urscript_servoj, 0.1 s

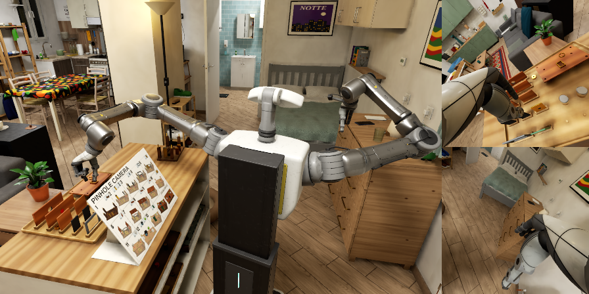R joints 75 71 -30 111 -102 102 -129, 546 -237 327, 0 0 -100, 100 0 0, 104, tips 9 -10 133, 25 112 135, 7 113 135, -11 113 131. L joints 82 97 99 99 -74 -78 -72, -223 678 191, 1 -6 -100, 36 -93 6, 11, tips 15 -31 135, 17 -70 136, 6 -47 81, -11 -44 72. Torso joints 697. Base. Camera -877 -262 808, 81 40 -42, 44 -90 0
servoj([1.3167, 1.2314, -0.5321, 1.9343, -1.7882, 1.7800, -2.2496]) # right
rq_move(0) # right
set_thumb([0.009, -0.010, 0.133]) # right
set_index([0.025, 0.112, 0.135]) # right
set_middle([0.007, 0.113, 0.135]) # right
set_ring([-0.011, 0.113, 0.131]) # right
servoj([1.4244, 1.6922, 1.7213, 1.7299, -1.2945, -1.3552, -1.2522]) # left
rq_move(229) # left
set_thumb([0.015, -0.031, 0.135]) # left
set_index([0.017, -0.070, 0.136]) # left
set_middle([0.006, -0.047, 0.081]) # left
set_ring([-0.011, -0.044, 0.072]) # left
set_torso([0.697])
set_base([0.000, 0.000, 0.0000])

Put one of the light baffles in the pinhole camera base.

servoj([1.3174, 1.2309, -0.5330, 1.9343, -1.7895, 1.7806, -2.2498]) # right
servoj([1.4330, 1.8627, 1.7294, 1.5884, -1.3089, -1.3786, -1.3252]) # left
set_thumb([0.015, -0.032, 0.135]) # left
set_middle([0.006, -0.047, 0.080]) # left
set_base([0.000, 0.000, 0.0003])
